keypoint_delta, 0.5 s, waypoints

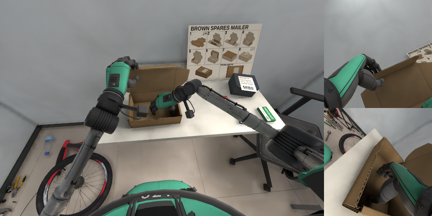R 9 517 356, -3 98 18, -100 -2 -5, 71, tips 15 3 124, 21 90 126, 4 89 125, -12 89 122, -28 91 108. L -94 286 375, 24 53 82, 6 83 -55, 22, tips 15 -27 124, 21 -63 125, 4 -64 124, -13 -66 121, -27 -69 109. Base. Head -5 48. Camera 534, 1 80 60, 100 -1 0

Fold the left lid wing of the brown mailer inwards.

R501511500485501498515501499t502509500i501498500m500500500r500500500l500500500 L507482502489522481488520493t500500500i500498501m500497501r500499500l500500500 B500500500
